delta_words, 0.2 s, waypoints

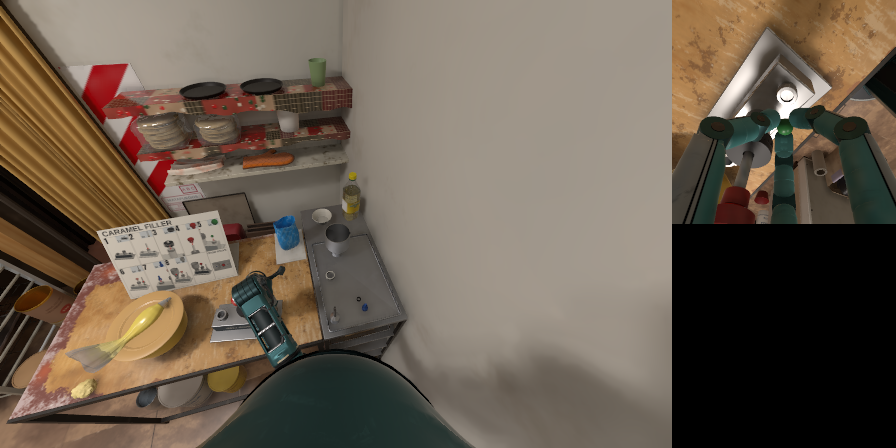R -249 753 307, -7 100 -3, 26 -1 -97, 12, tips 0 -13 152, 13 7 152, -13 7 152. Base. Head 0 48. Camera 1733, 0 74 67, 100 0 0

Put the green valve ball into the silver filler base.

R down 5 tipaway 0 close 12t500505498i493497497m507496497 B500500499
